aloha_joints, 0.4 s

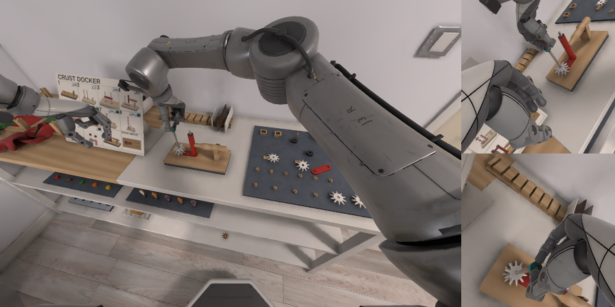R joints 110 5 -94 49 -84 76 -102, 630 218 153, -23 6 -97, 94 -22 -24, 3, tips 17 37 122, 19 65 123, 7 49 68, -11 46 61. L joints 120 107 -129 108 -55 43 145, 511 407 203, 0 0 -100, -78 62 0, 30, tips 15 -28 135, 26 -74 136, 7 -74 135, -11 -44 71. Torso joints 631. Base. Head 0 46. Camera 136 4 531, 70 0 -72, 0 -100 0
[2.095, 1.865, -2.260, 1.877, -0.960, 0.754, 2.530, 0.29, 0.015, -0.028, 0.135, 0.026, -0.074, 0.136, 0.007, -0.074, 0.135, -0.011, -0.044, 0.071, 1.928, 0.095, -1.646, 0.848, -1.462, 1.323, -1.772, 0.03, 0.017, 0.037, 0.122, 0.019, 0.065, 0.123, 0.007, 0.049, 0.068, -0.011, 0.046, 0.061, 0.631, 0.000, 0.000, 0.000, 0.002, 0.797]

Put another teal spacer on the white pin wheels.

[2.095, 1.864, -2.259, 1.877, -0.961, 0.754, 2.530, 0.29, 0.015, -0.028, 0.135, 0.026, -0.074, 0.136, 0.007, -0.074, 0.135, -0.011, -0.044, 0.071, 1.922, 0.094, -1.650, 0.855, -1.467, 1.316, -1.765, 0.00, 0.017, 0.043, 0.120, 0.020, 0.060, 0.122, 0.007, 0.049, 0.068, -0.011, 0.046, 0.061, 0.631, 0.000, 0.000, 0.000, 0.003, 0.797]
